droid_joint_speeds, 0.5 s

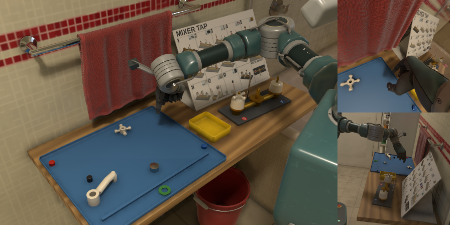R joints 93 45 -101 104 -126 99 -43, 581 -219 108, 21 5 -98, 29 -96 1, 21, tips 15 22 124, 16 72 125, 6 43 75, -10 40 66, -21 39 59. Torso joints 629. Base. Camera 49 486 698, 48 -67 -57, -81 -58 1

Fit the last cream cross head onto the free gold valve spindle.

[-0.16, -0.46, 0.02, -0.59, -0.07, -0.15, 0.10, 0.79, 0.000, 0.000, 0.000, 0.000, 0.000, 0.000, 0.000, 0.000, 0.000, 0.000, 0.000, 0.000, 0.000, 0.000, 0.000, 0.000, 0.000, 0.000, 0.000]
